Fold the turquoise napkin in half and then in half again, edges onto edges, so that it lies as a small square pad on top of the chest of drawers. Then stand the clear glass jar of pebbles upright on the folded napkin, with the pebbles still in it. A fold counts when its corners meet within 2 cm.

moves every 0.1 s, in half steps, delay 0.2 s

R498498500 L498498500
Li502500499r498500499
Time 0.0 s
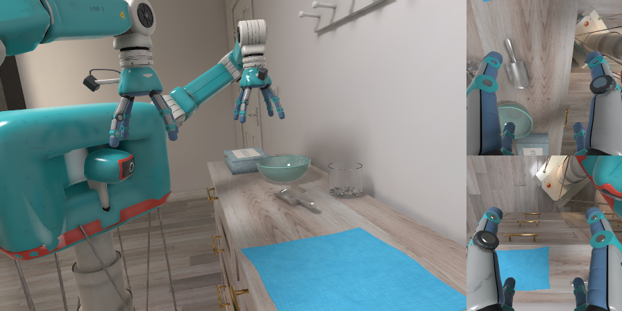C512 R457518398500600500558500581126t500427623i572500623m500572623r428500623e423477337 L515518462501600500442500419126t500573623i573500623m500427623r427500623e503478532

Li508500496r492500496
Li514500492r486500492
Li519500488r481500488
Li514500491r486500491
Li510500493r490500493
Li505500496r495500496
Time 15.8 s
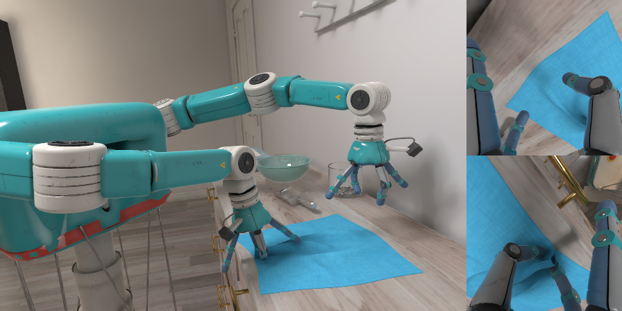C512 R509588399520598504478500598000t500494619i583500619m500507619r417500619e442524355 L571563414500600500522500402065t500539623i593500611m500461623r404500608e522503467

Rt500506497i497500501m500489493r503500502
Ri496500502r504500502
Rr502500501
Ri497500501m500489494r500500499
R498498502t500502500i503500498m500493497r495500497
R496490502t500494502i512500493m500503501r489500493
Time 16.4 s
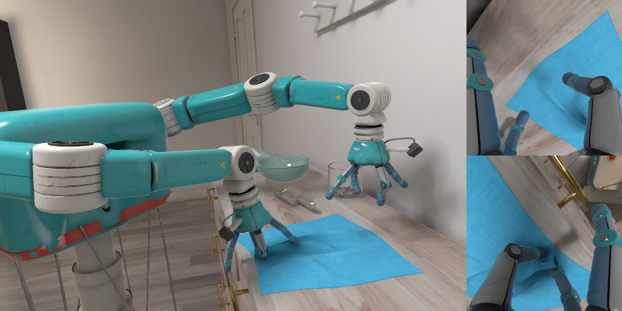C512 R509588399520598504478500598000t500494619i578500621m500507619r422500621e442524355 L571563414500600500522500402065t500539623i593500611m500461623r404500608e522503467

R496490506t500489504i517500490m500510504r489500493
R497492508t500488504i511500492m500511504r489500492
R497498508t500493502i509500493r491500494
R498500504
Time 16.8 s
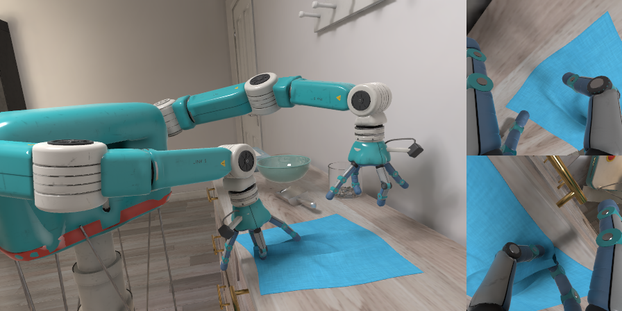C512 R509587400519598505478500598008t500489621i587500616m500510620r413500616e442524355 L572563414500600500522500402065t500539623i593500611m500461623r404500608e522503467

Rr496500497
hold
R498500500
hold
Rm500502501
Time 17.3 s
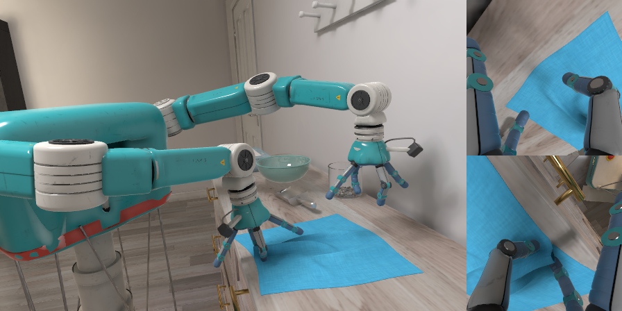C512 R508587401519598505478500598021t500483623i596500608m500516623r404500608e442524355 L571563414500600500522500402065t500539623i593500611m500461623r404500608e522503467

R498502500t500499501m500503501
hold
R498504500
hold
Rt500498501m500503501
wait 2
Rt500504501m500497501
Rt500504500m500496500
Rt500505500m500495500
Rt500506500m500494500
R498504502
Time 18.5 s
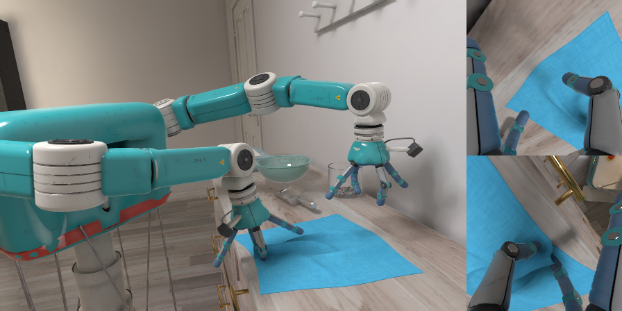C512 R509587401520598504478500598016t500486623i596500608m500515623r404500608e442523355 L571563414500600500522500402065t500539623i593500611m500461623r404500608e522503467

Rt500505500m500495500
Rt500505500m500495500
Rt500505500m500495500
Rt500505500m500495500
